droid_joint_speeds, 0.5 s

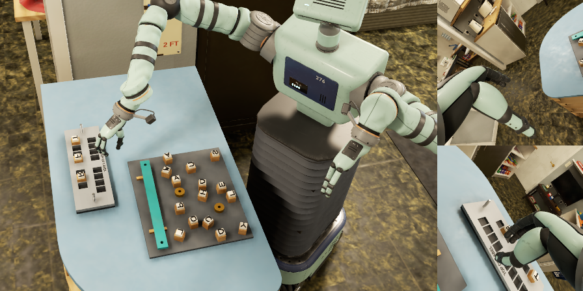R joints 115 72 -120 92 -120 47 -121, 636 -337 106, 1 0 -100, 97 -24 1, 29, tips 12 19 105, 18 60 105, 3 60 105. L joints 89 89 -37 115 124 -112 87, 484 283 336, 0 0 -100, -100 0 0, 81, tips 13 10 103, 18 -89 104, 3 -90 105. Torso joints 182. Base. Camera 1359 541 1308, -57 -39 -72, -63 77 8

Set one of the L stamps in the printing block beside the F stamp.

[0.12, -0.03, 0.00, 0.45, -0.13, -0.14, -0.06, 0.62, 0.000, 0.000, 0.000, 0.000, 0.000, 0.000, 0.000, 0.003, 0.000, 0.01, 0.00, 0.00, 0.00, 0.01, -0.01, 0.00, 0.00, 0.000, 0.000, 0.000, 0.000, 0.000, 0.000, 0.000, 0.000, 0.000, -0.002, 0.000, 0.000, 0.000]
